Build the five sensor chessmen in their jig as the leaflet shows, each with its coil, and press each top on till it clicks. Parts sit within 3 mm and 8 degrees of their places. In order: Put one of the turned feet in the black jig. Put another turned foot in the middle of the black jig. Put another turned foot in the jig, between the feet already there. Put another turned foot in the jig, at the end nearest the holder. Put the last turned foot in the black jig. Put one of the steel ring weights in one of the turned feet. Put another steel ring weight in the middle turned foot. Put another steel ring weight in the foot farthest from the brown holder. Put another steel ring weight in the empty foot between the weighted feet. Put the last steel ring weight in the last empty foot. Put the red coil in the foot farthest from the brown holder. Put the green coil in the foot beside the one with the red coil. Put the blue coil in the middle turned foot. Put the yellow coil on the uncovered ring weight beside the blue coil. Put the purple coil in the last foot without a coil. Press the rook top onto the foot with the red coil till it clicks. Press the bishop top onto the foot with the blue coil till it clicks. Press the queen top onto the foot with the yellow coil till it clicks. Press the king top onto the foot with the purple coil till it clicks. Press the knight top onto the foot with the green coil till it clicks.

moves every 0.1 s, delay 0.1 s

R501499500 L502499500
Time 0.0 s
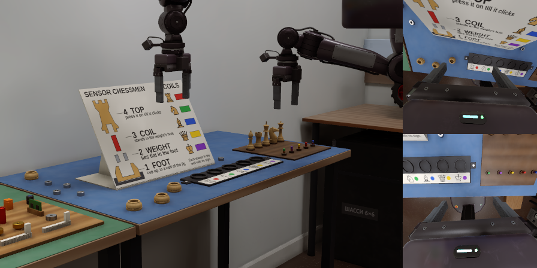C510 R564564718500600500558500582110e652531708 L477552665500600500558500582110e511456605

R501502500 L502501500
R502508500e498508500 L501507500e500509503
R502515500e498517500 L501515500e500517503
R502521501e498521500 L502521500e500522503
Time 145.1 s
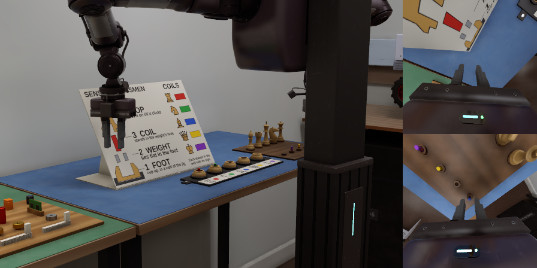C510 R599599780499600500477500597022e636485732 L439580632500600500596500471028e439481564

R500504498
R499509498
R499510499
R500509499500500500478
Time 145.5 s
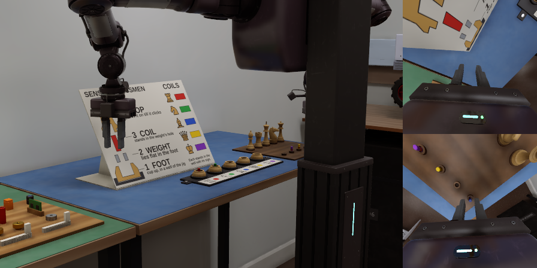C510 R598601780500600500477500597022e635486733 L439580632500600500596500471028e439481564

R501505499
R500501499
hold
hold
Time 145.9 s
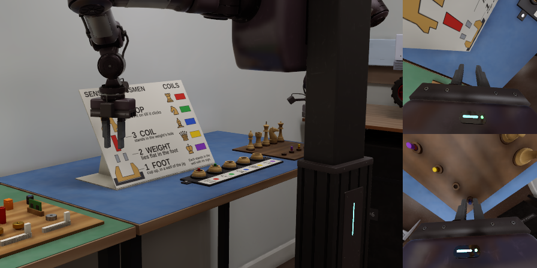C510 R598604780500600500477500597007e633487734 L439580632500600500596500471028e439481564

hold
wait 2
R500492499
R499484498
R494482491
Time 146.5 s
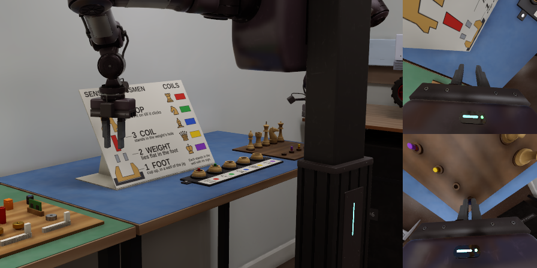C510 R598603780500600500477500597007e634486733 L439580632500600500596500471028e439481564

R486484482
R475487473
R468491464
R464494460 L500500499
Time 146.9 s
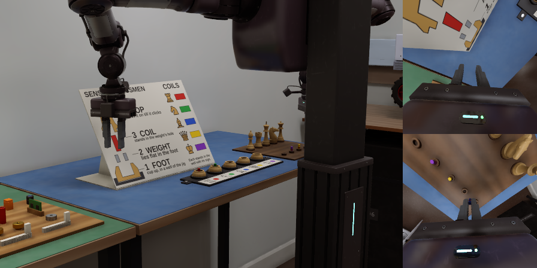C510 R592596773499600500477500597007e637485731 L439580632500600500596500471028e439481564

R463496459
R463497460e486499512
R464497460e480499515
R463497460500500500500e476499517
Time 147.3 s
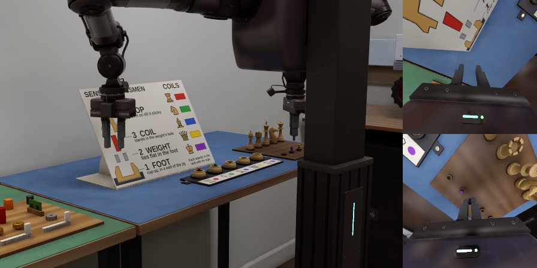C510 R575594755500600500477500597007e634485733 L439580632500600500596500471028e439481564

R464497460
R464497460
R464497459
R464497459
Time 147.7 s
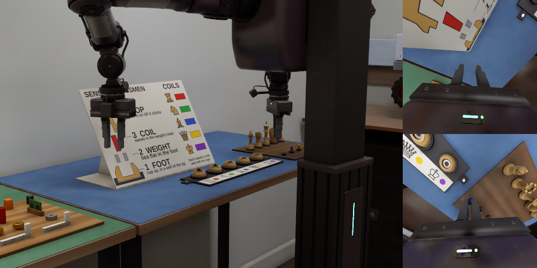C510 R559593738500600500477500597007e623485740 L439580632500600500596500471028e439481564

R464497460e452504516
R464497460e447504513
R464497460e444507508
R464498460e442509503
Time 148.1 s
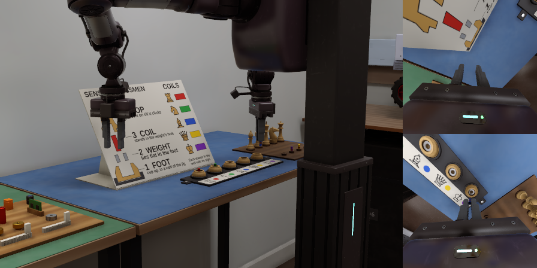C510 R542592720500600500477500597007e602488747 L439580632500600500596500471028e439481564

R464498461e444510499
R467499463e447510494
R470501466e452509491
R477503473e462508490
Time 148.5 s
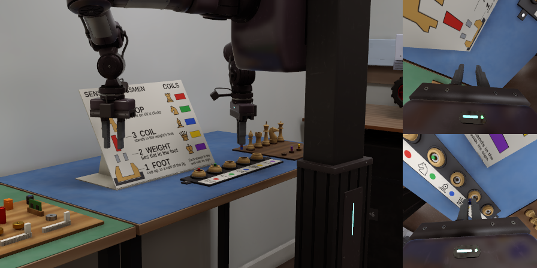C510 R526591702500600500477500597007e577492747 L439580631501600500596500471028e439481564

R484505482
R493506491
R500506498
R502504501
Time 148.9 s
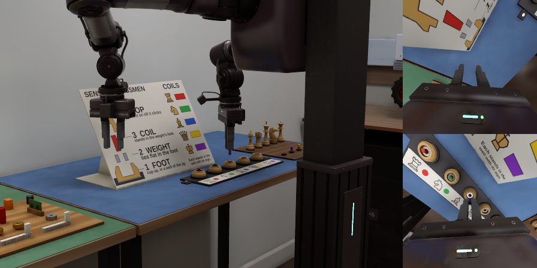C510 R518594694500600500478500597007e564495743 L439580631501600500596500471028e439481564

hold
R501500500
hold
hold
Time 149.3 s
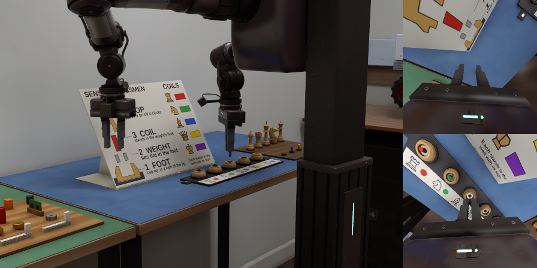C510 R518595694500600500477500597007e565496743 L439580631500600500596500471028e439481564

hold
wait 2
R502499500
R502500501
R502500501
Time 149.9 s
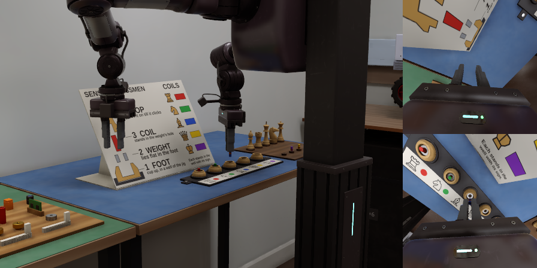C510 R518595694500600500477500597007e565496743 L439580631501600500596500471028e439481564

hold
hold
R500505499
R500511498
R500512499
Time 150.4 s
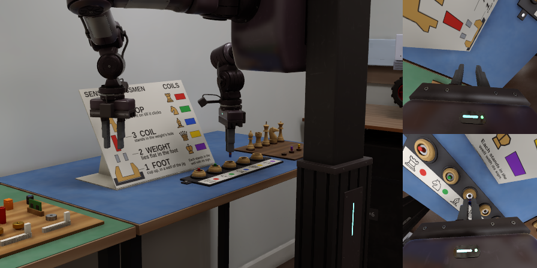C510 R518596694500600500477500597007e565496743 L439580631501600500596500471028e439481564

R501510500
R502508500
R502506499
R501505500
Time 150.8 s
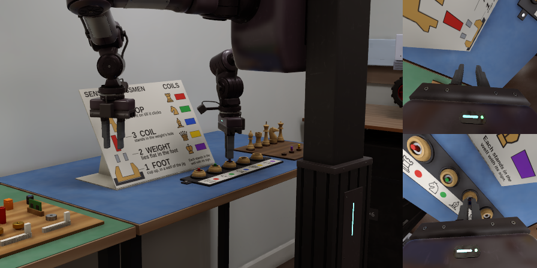C510 R518601694500600500477500597007e564499742 L439580631501600500596500471028e439481564

R501504500
hold
hold
hold
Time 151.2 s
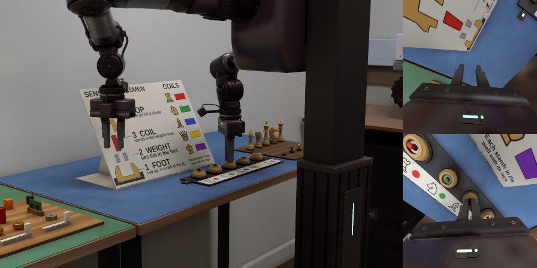C510 R518603694500600500477500597007e564500742 L439580631501600500596500471028e439481564

R501499500500500500510
hold
hold
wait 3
R502495500
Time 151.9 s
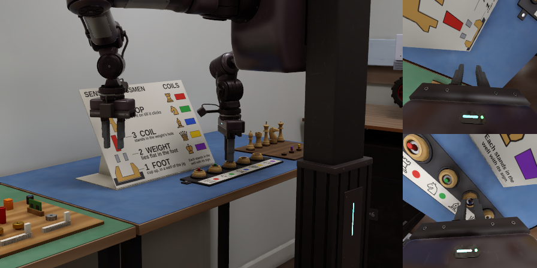C510 R518602694500600500477500597017e564500742 L439580631501600500596500471028e439481564

R503490501500500500505
R508488507
R515487515
R526489525e534484512
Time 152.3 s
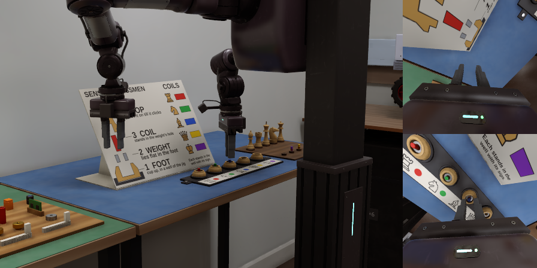C510 R519599695500600500477500597017e566498743 L439580631501600500596500471028e439481564

R535493534e547483512
R538496538e555486509
R539498539e555489503
R539498538e556488499
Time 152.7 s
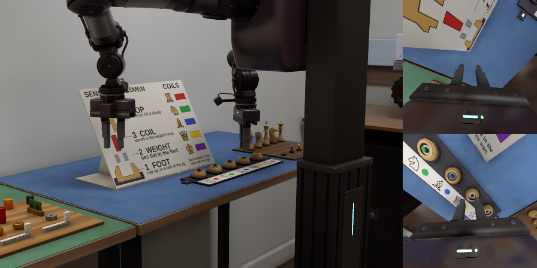C510 R533596709500600500477500597022e586492748 L439580632500600500596500471028e439481564

R539499538e554489494
R539499539
R539499539
R539499538
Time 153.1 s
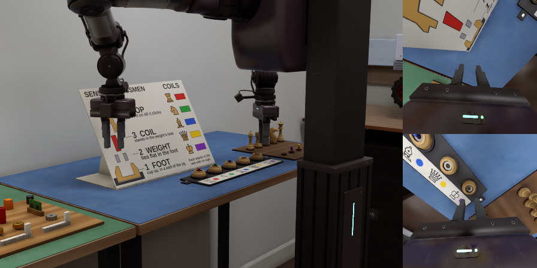C510 R550595727500600500477500597022e611487745 L439580631501600500596500471028e439481564

R539499539
R539499539
R538500538
R536501535
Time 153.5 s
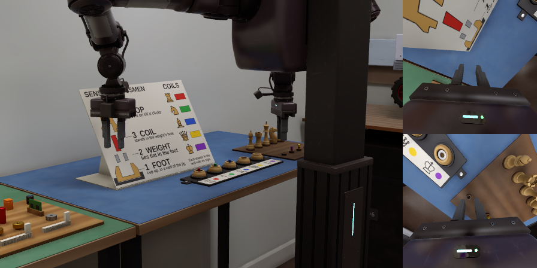C510 R567595744500600500477500597022e629485736 L439580632500600500596500471028e439481564

R532502532
R525504525
R518505517
R509506509
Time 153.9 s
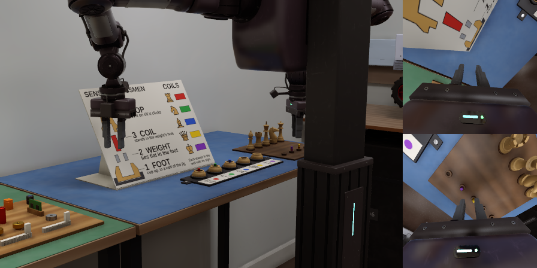C510 R581596759500600500477500597022e636485731 L439580632500600500596500471028e439481564

R503507502
hold
hold
hold
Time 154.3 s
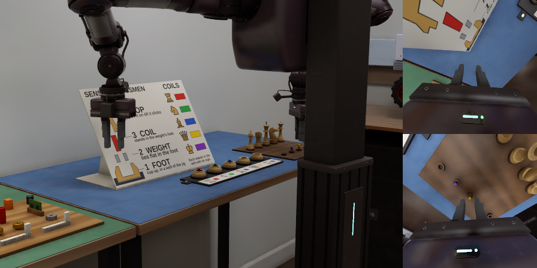C510 R584599761500600500477500597022e636485732 L439580632500600500596500471028e439481564

hold
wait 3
R499499498
hold
hold
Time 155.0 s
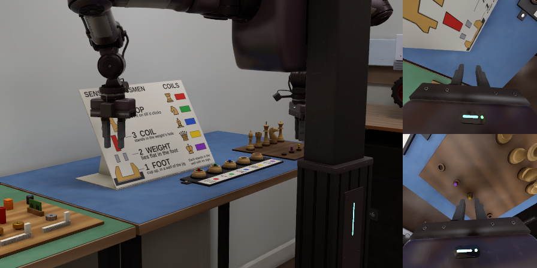C510 R583599761500600500477500597022e636485732 L439580632500600500596500471028e439481564

hold
R499505498
R497510498
R498510499
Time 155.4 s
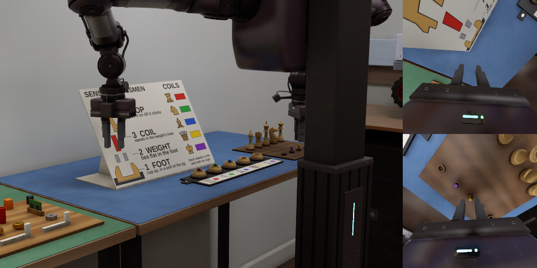C510 R583600761500600500477500597022e635486732 L439580632500600500596500471028e439481564

R500509499500500500478
R500506499
hold
hold
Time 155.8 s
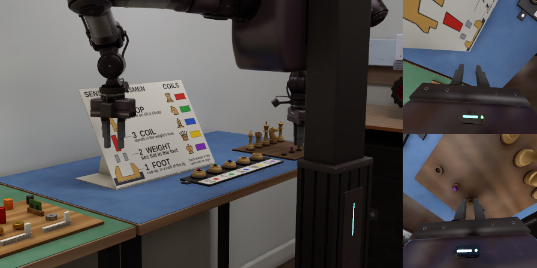C510 R582604761500600500477500597010e633486734 L439580632500600500596500471028e439481564

hold
hold
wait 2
R501492499
R500484498
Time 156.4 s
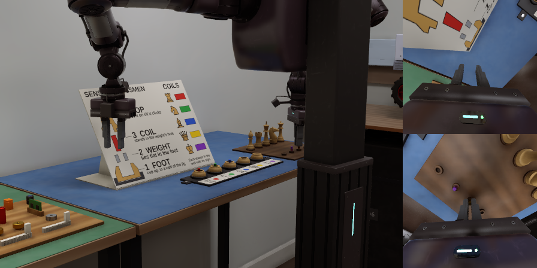C510 R582604761500600500477500597007e633486734 L439580632500600500596500471028e439481564

R495480493
R488480487
R478484478
R470488470500500500500
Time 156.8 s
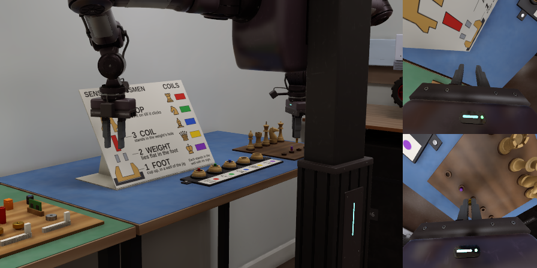C510 R579595757500600500477500597007e636485732 L439580632500600500596500471028e439481564

R466491465e482499514
R465494463e475498517
R465496464e470501518
R465498464e464502519
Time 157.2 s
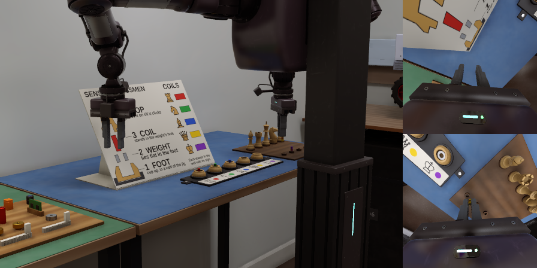C510 R563592741500600500477500597007e629485737 L439580632500600500596500471028e439481564

R465499463
R465498464
R465498463
R466499464
